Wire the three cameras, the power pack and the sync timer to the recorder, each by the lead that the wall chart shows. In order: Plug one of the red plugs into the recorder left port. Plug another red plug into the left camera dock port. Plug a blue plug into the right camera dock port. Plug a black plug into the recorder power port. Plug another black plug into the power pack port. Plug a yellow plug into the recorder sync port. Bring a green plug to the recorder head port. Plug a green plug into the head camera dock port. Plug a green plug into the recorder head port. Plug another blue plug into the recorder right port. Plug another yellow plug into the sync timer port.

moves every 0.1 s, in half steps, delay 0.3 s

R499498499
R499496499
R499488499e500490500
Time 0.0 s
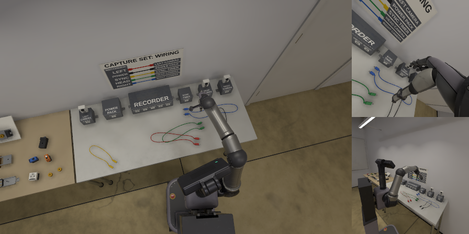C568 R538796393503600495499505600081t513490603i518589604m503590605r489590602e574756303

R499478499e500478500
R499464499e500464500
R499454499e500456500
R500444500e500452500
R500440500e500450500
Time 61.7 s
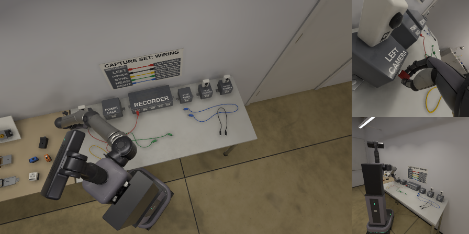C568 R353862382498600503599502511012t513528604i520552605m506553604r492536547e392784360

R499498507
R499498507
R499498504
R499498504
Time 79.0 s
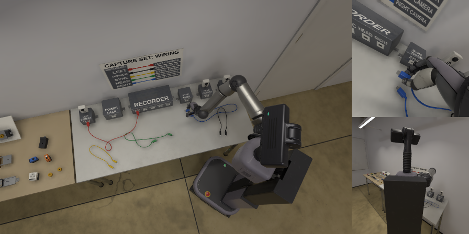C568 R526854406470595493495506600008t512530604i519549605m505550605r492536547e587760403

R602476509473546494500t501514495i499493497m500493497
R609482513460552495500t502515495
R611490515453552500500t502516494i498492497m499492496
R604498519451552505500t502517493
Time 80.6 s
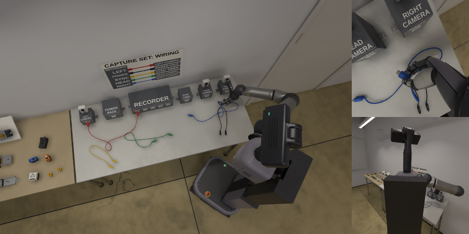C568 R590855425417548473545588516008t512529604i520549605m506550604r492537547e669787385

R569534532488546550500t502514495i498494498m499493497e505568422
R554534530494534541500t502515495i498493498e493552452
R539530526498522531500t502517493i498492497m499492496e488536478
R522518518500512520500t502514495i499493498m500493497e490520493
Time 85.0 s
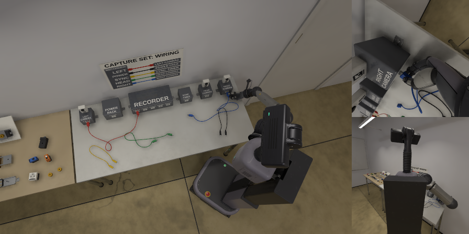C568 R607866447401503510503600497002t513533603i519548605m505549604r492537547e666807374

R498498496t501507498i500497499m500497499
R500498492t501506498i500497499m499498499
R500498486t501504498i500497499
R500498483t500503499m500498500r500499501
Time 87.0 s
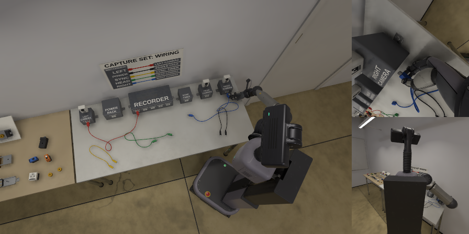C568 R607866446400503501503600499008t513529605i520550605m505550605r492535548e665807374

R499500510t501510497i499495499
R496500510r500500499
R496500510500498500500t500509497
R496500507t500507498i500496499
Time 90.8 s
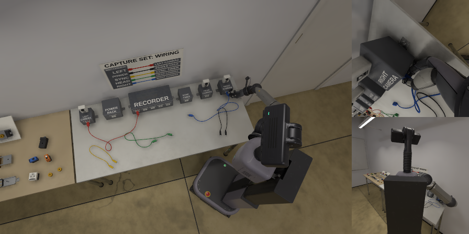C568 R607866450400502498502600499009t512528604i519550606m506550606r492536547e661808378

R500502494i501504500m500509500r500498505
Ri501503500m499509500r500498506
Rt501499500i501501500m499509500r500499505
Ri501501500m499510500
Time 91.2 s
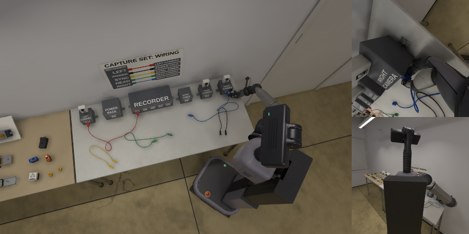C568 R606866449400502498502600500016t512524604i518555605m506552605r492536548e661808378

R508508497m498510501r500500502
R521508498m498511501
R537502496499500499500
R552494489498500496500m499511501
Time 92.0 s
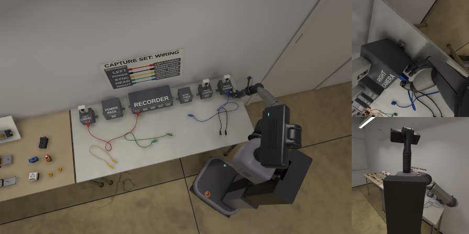C568 R612864449400504498504600499023t513522604i520557605m504559605r492534555e665805376

R518432423499500469500m501492500
R514446442499500475500m501493500
R508464463m500496500
R504480482500500492500
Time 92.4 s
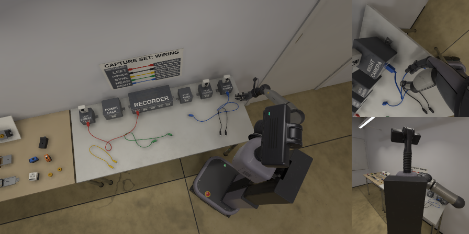C568 R619854436403523499523597499025t513522604i520557605m505562606r492534555e680789366

hold
hold
hold
hold
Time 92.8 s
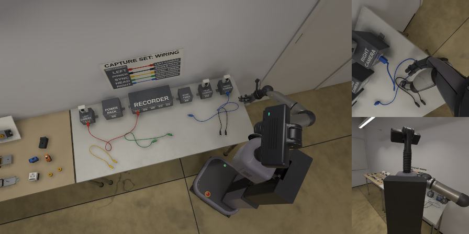C568 R621848430405532499532595499022t513522604i520557605m505557605r492534555e683783363

Rt500497501i500505501m500497498
Rt500487502i498515502m499487488
Rt500476500i496524500m499482474
Rt500473498i496525498m500485466
Rt500480497i495517496m501494472
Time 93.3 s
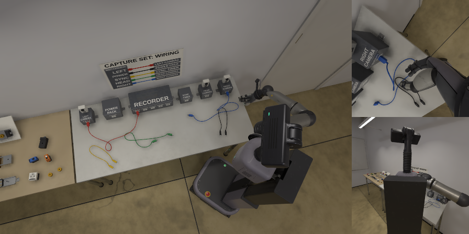C568 R621848430405532499532595499027t513518606i519563607m505551601r492534555e683783363

Rm501498486
Rm501499495
Ri499501500m500500497
hold
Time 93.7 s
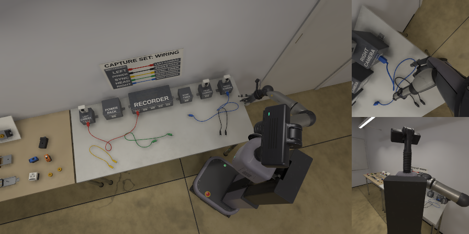C568 R621848430405532499532595499059t512491604i514588604m505537565r492534555e683783363

hold
R488498489500484494500t500507501i500492501
R481496479500468486500t500512498i500488497
R472496468504450476500t500514492i500488493
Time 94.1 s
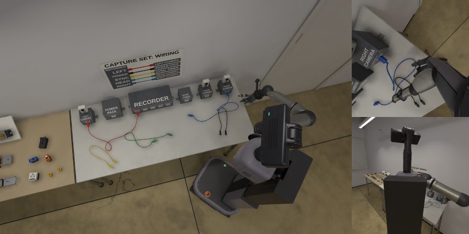C568 R621848430405532499532595499060t512490603i513589604m505537562r492534555e683783363

R468496464505440469500t500512487i500488487
R464498463509434467500t500510489i500490490
R461498466512432467500t501511494i501490495
R462500467516430469500t501511498i501491499
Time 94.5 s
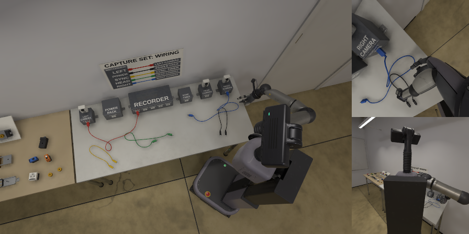C568 R617848425413543477542590510036t513506597i513572597m505537562r492534555e681779369

R464502465519430471500t501505499i501495500
R465504464522430474500i501495499
R465504464523430475500i501496500
R464504465526432478500t499500500i500497500
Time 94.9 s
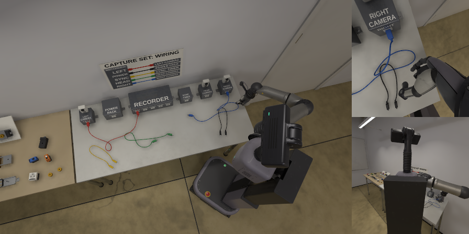C568 R609848418439561450549579537019t514518591i514561592m505537562r492534555e677775378

R464504465529432481500t500503500
R464506463531432485500t501504500
R467506460531430488500t500501499i500498499
R468508458531430494500t500505499i501494498m500500498r500500499
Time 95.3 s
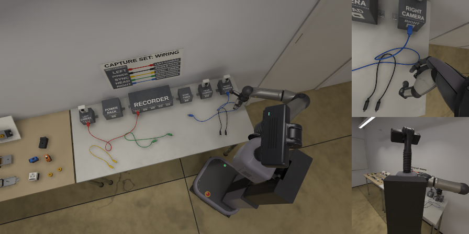C568 R603849411472576442536564567016t514518591i514557592m505537562r492534555e672772385

R471510458531430496500t500501500i500499500m501500500r500499500
R471510458533430501500t500505499i500496499m500500499r500500499
R468510458533430504500t500500501i499503501m500500501r500500501
R469510460530428506500
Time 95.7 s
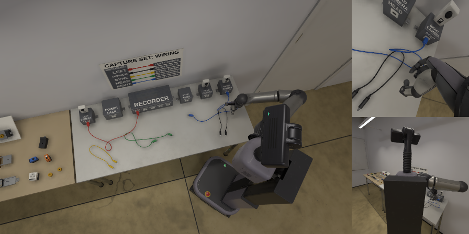C568 R597851402500588452505548588010t514522590i515554591m505536561r492534555e669771389

R471512458528428508500
R472512460527428512500t500499500i500501500
R474514458524430515500
R474518458522428518500
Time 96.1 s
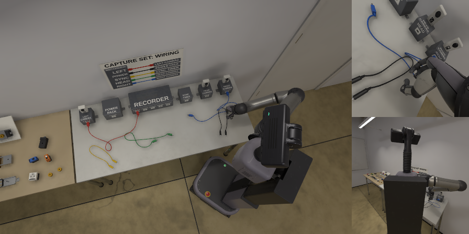C568 R593853394514595473464530588011t514523591i514557592m505536562r492534555e667771391

R474520458519428518500
R474522461515426517500
R475524462510426515500
R475528462506426511500
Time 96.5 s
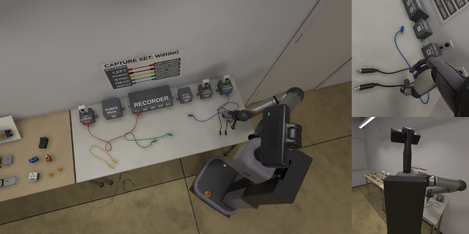C568 R590857386511599492427514567012t514522591i514557591m505536562r492534556e666771392

R474530461503430506500
R475534465501446501500
R477534469500464500500
R485524481500482500500
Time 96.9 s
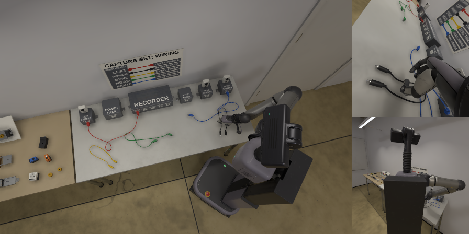C568 R588862379505600501404505529012t514522591i514557591m505536562r492534556e662771395

R491510489500492500500
R498502496
hold
hold
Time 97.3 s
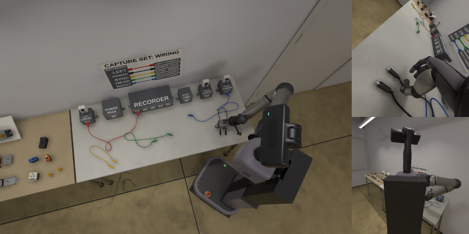C568 R585866375505600502401505513012t514522591i514557591m505536562r492534556e654773401

R500514489507496498500
R499526477513494498500
R498536473513494498500
R495536482508496500500
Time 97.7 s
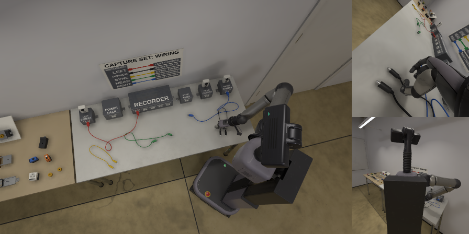C568 R586867375505600503401505512012t514522591i514557591m505536562r492534556e653773401

R497532492506498500500
R498524496
R499514499
hold
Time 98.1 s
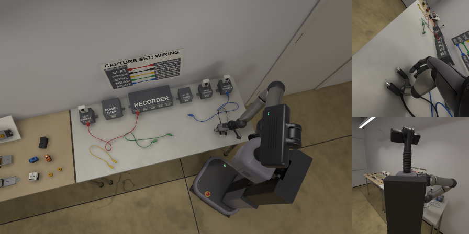C568 R585874371505599510401505509012t514522591i514557591m505536562r492534556e644777405

hold
Rt502498501
hold
Rt502497501
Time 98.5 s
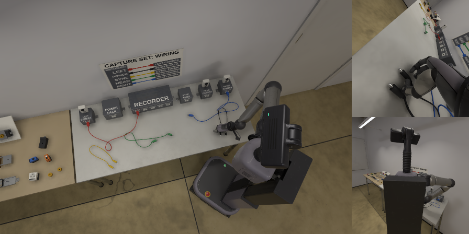C568 R585874371506599510401505509010t513524590i514557591m505536562r492534556e641778406

hold
R500492497t500503499i500498500
R500476497t500511496i501491497m500500498r500500498
R499466499t501517493i503485493m500500497
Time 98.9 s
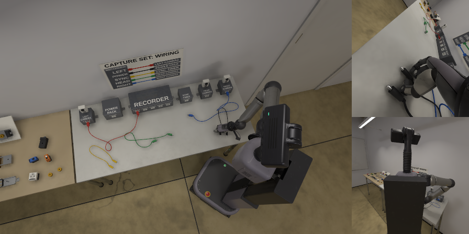C568 R585875371506599510401505509012t515522591i514557591m505536562r492534556e641778406

R499462499t502516493i503486493r500500497
R499472499t500494503i499506504m500500502r500500501
Rr500500502
R499494499
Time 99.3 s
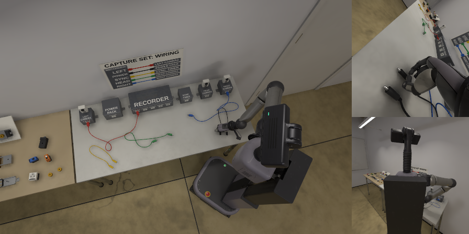C568 R586871371506599510401505509000t515535586i517545586m505536559r492534553e646776405

hold
hold
R500510500492498500500
R500522500486498500500
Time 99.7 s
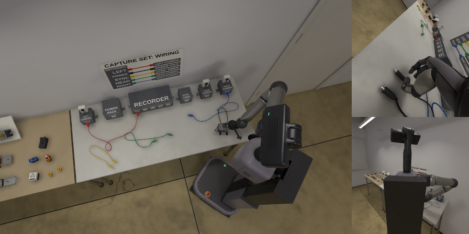C568 R586869371505599510401505509006t515526590i515554592m505536562r492534555e648775404

R501530501486498500500
R501528501
R500522500
R499514499
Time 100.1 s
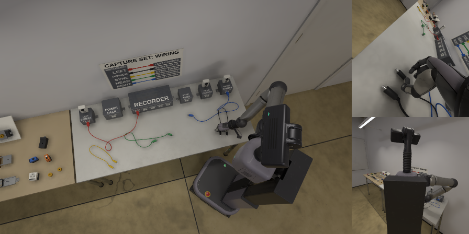C568 R586872371505600504400505508007t515526590i515554592m505536562r492534555e646775404

R499508499
hold
hold
hold
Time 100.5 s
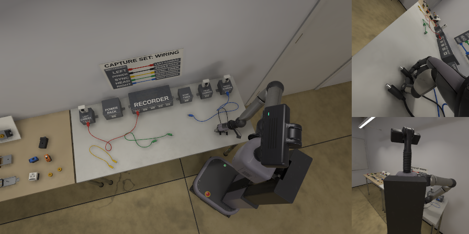C568 R586875371505600503400505508007t515526590i515554592m505536562r492534555e644777405

hold
Rt500504500i500496500
Rt500505500i500495500
Ri501495500
Rt500498500i500499500
Rt500505497i501493496m500500499r500500499
Rt501512493i502487492m500500497r500500497
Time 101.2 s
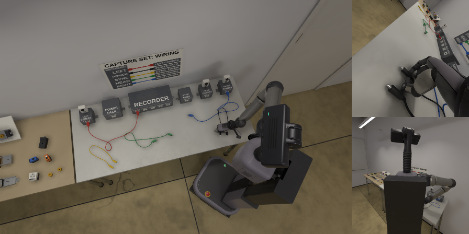C568 R586875372505600503400505508002t515529590i515551592m505536562r492534555e644777405

Rt502517489i503484489
Rt502516490i502486490m500500497r500500498
R499498499t503517491i501484490m500500497r500500498
Rr500500498
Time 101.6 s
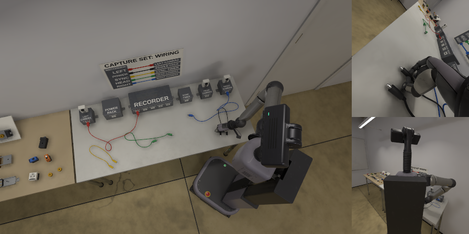C568 R586875372505600503400505508000t514530589i518548591m505536560r492534553e644777405

R499496499t504516491m500500497r500500498
R499494499r500500498
R500486500
R499464501m500500498r500501498
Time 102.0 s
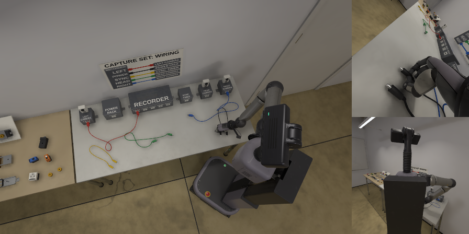C568 R586875372505600503400505508000t514531589i516548591m505537557r492534551e644777405

R499440501
R499422499
R500416494m500501499r500501499e596480443
R500424494e578484445
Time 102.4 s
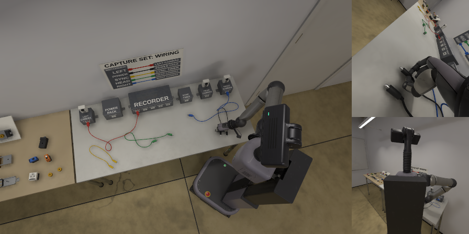C568 R586871372505600503400505508000t514530589i515548591m505537554r492535549e649774403

R500440497
R497464500
hold
hold
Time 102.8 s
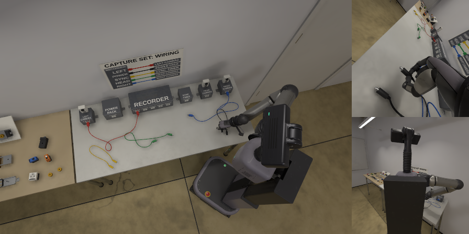C568 R586858371505600503400505508000t515530589i515548591m505537553r492536547e664771394

R500500500
hold
hold
hold
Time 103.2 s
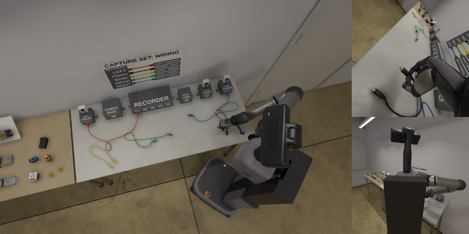C568 R586854372505600503400505508000t515530589i515548591m505538553r492536547e665770393

B507503500
B520507499
B535512497
R487502502499500499500 B546516496
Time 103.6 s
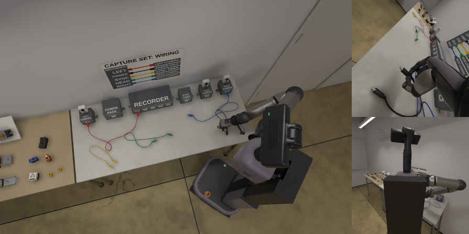C568 R586854372505600503400505508000t515530589i515548591m505538553r492536547e664770393

B554519496
B557520496
B557520496
B552519497
